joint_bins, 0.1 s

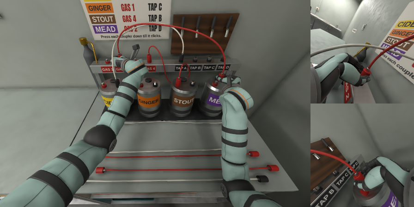R joints 42 10 10 113 1 -80 124, 668 -317 244, 94 26 -23, 26 -97 -3, 16, tips 13 22 104, 18 51 106, 4 52 104. L joints 77 1 1 56 -38 -83 166, 803 164 283, 98 7 -19, 7 -100 -2, 16, tips 12 -26 104, 14 -55 105, 3 -54 104. Torso joints 175. Base. Head 0 32. Camera 215 -20 533, 70 1 -71, 0 -100 -2

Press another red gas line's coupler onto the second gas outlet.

128 128 128 128 128 128 128 4 128 128 128 128 128 128 128 128 128 128 128 128 128 128 128 128 5 128 128 128 128 128 128 128 128 128 128 128 128 128 128 128
